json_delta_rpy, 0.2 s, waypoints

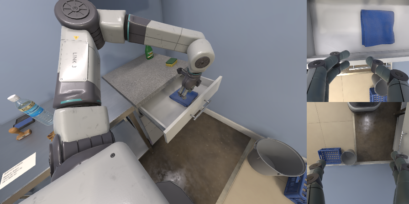R 555 -107 1151, 0 0 -100, 0 100 0, 126, tips 0 -75 146, 12 74 147, -12 74 147. L 546 307 922, 12 25 -96, 99 -10 9, 32, tips 0 25 146, 12 -24 147, -12 -24 147. Camera 184 73 1321, 36 60 -72, 73 -66 -18

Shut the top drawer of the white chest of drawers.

{"right": {"position": {"x": 0.3, "y": 1.1, "z": 0.1}, "rotation": {"roll": 0.0, "pitch": -0.1, "yaw": 0.0}}, "left": {"position": {"x": -29.5, "y": -37.6, "z": -2.1}, "rotation": {"roll": 8.1, "pitch": -2.3, "yaw": -2.6}, "grip": 0.18, "thumb": {"thumb_x": 0.0, "thumb_y": -7.5, "thumb_z": -2.5}, "index": {"index_x": 0.0, "index_y": 6.1, "index_z": -2.0}, "middle": {"middle_x": 0.0, "middle_y": 6.1, "middle_z": -2.0}}}
